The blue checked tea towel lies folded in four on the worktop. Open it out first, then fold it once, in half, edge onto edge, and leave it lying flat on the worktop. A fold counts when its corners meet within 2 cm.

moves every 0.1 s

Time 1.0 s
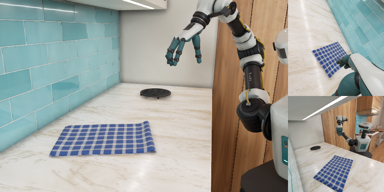C516 R539526471500600500413500451096t515488623i521606624m504606625r487607622l472604602e617522517

R501498499
Rt500499499i500502499
Rt500492497i500509496m500505498r500503499
Rt499485492i500515491m500514492r500509495l499505497
Rt501480487i500522485m500516489r500515490l499511492
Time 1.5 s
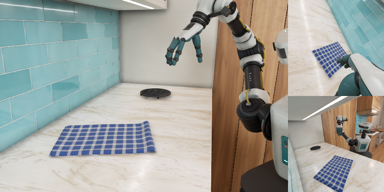C516 R539526471500600500413500451096t515480620i521613621m504612623r487610620l472605602e617522517

Rt501483486m500515488r500517488l498517485
Rt500490491i500510491r500511491l499513488
Rm500508494r500507494
Rt499499498i500502498r500506495l499504495
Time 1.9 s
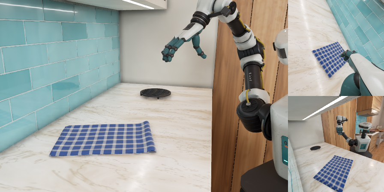C516 R539526471500600500413500451096t515464607i521629608m504628610r487627608l470622588e617522517

Rt500500499l499504496
R502496499
R503491500e499496505
R504485500500500501500e500489507
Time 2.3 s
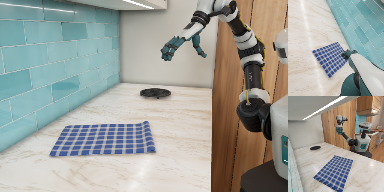C516 R539525471500600500413500451096t515464606i521630607m504631609r487631604l469625584e618521517

R504478501e500481509
R503474500e500475507
R502470500e502469504
R501471499e501470504
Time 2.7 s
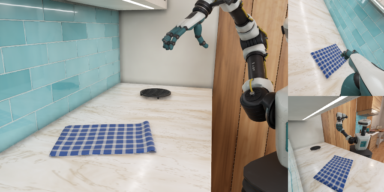C516 R540515472499600500413499451096t515464606i521630607m504631609r487631604l469625583e620510518

R501473498e501472505
R500475498e500474507
R500476499e499475507
R500476499e499476507
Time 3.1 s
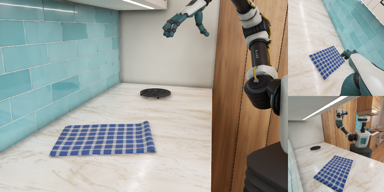C516 R540505472499600500413499451096t515464606i521630607m504631609r487631604l469625583e621497519

R500477498e499476506
R500476498e499475505
R500477498e499476506
R500476498e499476505
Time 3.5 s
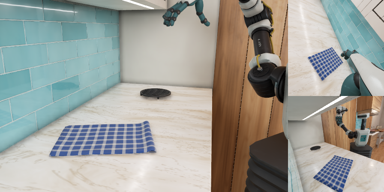C516 R540496472499600500413499451096t515464606i521630607m504631609r487631604l469625583e622486520

R499476497e499475504
R499477497e499476504
R499478497e498477504
R499478498e498477504
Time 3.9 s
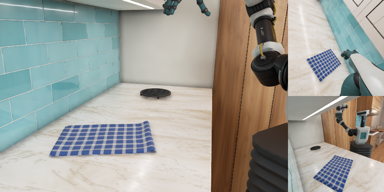C516 R540487471499600500413499451096t515464606i521630607m504631609r487631604l469625583e623475520

R499480498e497479506
R499485497e494484510
R498491497500500499500e494491508
hold
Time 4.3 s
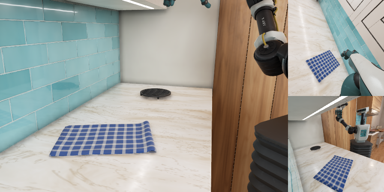C516 R539481471500600500413500451096t515464606i521630607m504631609r487631604l469625583e622466522

hold
hold
hold
hold
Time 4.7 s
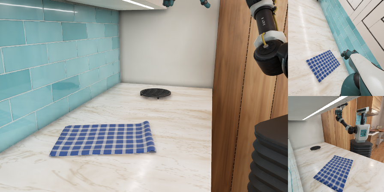C516 R539482471500600500413500451096t515464606i521630607m504631609r487631604l469625583e622466522

hold
R499499498
R497500498
R493502499
